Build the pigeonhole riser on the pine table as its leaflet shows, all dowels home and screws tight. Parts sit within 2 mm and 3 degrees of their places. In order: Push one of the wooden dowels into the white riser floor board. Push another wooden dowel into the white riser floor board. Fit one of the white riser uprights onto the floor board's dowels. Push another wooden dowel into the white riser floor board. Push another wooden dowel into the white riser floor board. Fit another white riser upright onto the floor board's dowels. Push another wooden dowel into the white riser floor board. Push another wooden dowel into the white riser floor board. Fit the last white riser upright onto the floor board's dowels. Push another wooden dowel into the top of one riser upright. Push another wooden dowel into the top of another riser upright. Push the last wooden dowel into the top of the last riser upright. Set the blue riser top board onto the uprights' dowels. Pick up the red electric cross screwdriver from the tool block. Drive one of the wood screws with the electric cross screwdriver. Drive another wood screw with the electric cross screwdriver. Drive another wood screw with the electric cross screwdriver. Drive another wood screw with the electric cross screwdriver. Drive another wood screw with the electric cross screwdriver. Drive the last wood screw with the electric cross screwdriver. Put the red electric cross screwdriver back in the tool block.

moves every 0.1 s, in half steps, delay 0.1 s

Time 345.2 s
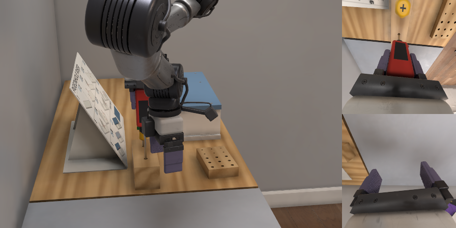C521 R496621501498600500532501405094e484530434 L479615575501600500600499501042e521551643

L500528500
L498540501
L500546500
L500544500
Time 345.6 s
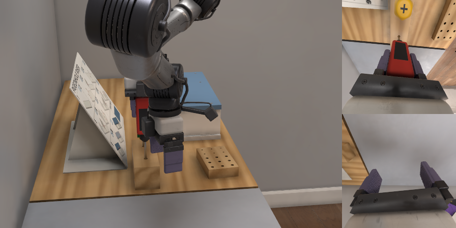C521 R496621501498600500532501405094e484530434 L479623576501600500600499501042e522553641

L502534499
L500522500
L500510500
L499504498
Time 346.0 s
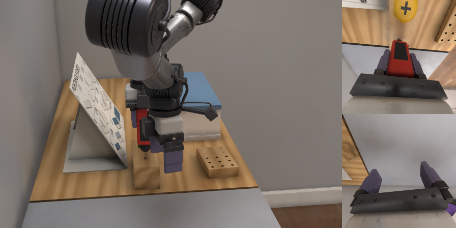C521 R496621501498600500532501405094e484530434 L479629575501600500600499501042e523554638

hold
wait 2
L500502500498500501530
hold
hold
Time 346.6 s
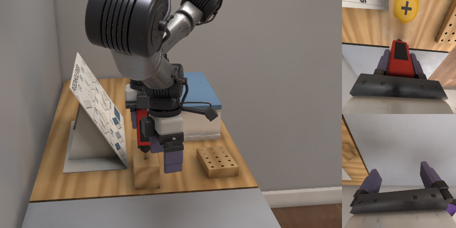C521 R496621501498600500532501405094e484530434 L479630576501600500600499501042e523554638

hold
L500502500500500500500
hold
hold
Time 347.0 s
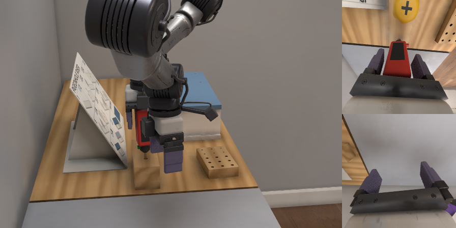C521 R496621501498600500532501405094e484530434 L479630575501600500600499501066e523554638

hold
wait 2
L502482499
L502460499
L498436501e496488524
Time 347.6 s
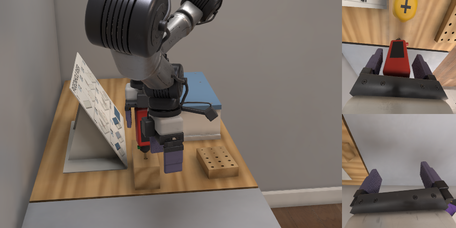C521 R496621501498600500532501405094e484530434 L480627575501600500600499501072e523554638

L504424505500500500522
L531432511
L562450520
L594474532
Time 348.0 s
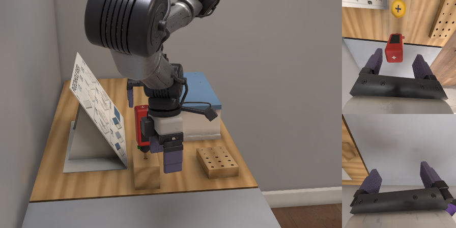C521 R496621501498600500532501405094e484530434 L483613577500600500600500501078e523551645

L612492539
L622498541e580508559
L621498540e585504555
L621496540e583498554
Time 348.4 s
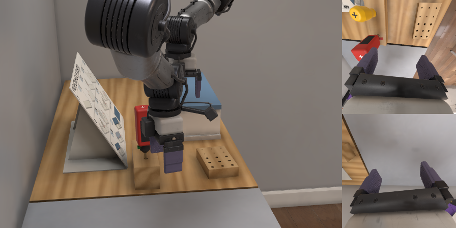C521 R496621501498600500532501405094e484530434 L506611584501600500600499501094e536552657

L619496541e583492554
L619496544e587488551
L618494542
L616492541
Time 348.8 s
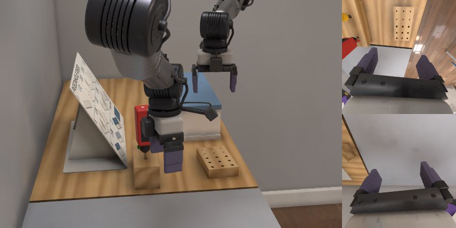C521 R496621501498600500532501405094e484529434 L531610593501600500600499501094e554551668

L615494539
L616494541
L618494542
L620494543
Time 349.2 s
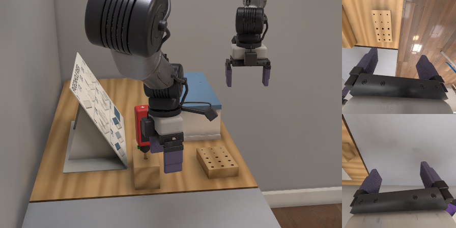C521 R496621501498600500532501405094e484529434 L556608601501600500600499501094e572545677

L622494544
L622494544499500498500
L616494543
L613492543
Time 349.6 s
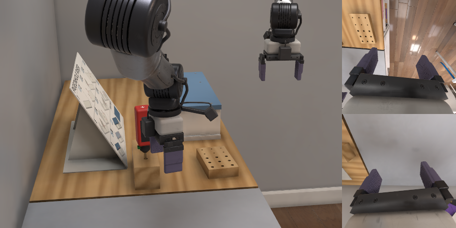C521 R496621501498600500532501405094e484529434 L581607610501600500600499501094e591533684

L605492539
L581494528
L551496516
L523498507
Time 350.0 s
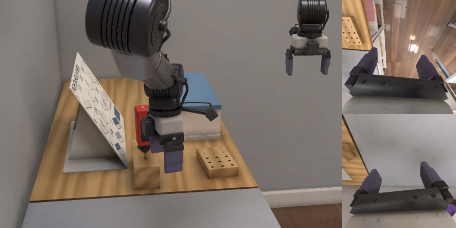C521 R496621501498600500532501405094e484529434 L599605616501600500600499501094e605520687

hold
hold
hold
hold
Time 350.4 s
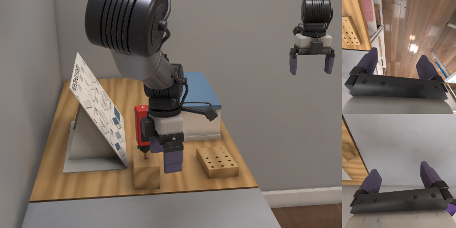C521 R496621501498600500532501405094e484529434 L602605617501600500600499501094e606518688

hold
hold
hold
hold
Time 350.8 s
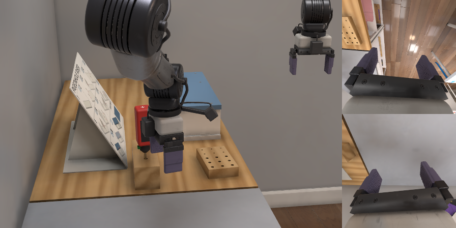C521 R496621501498600500532501405094e484530434 L602605617501600500600499501094e606519688

hold
hold
hold
hold
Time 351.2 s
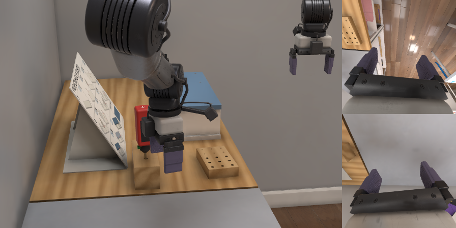C521 R496621501498600500532501405094e484530434 L602605617501600500600499501094e606519688

done
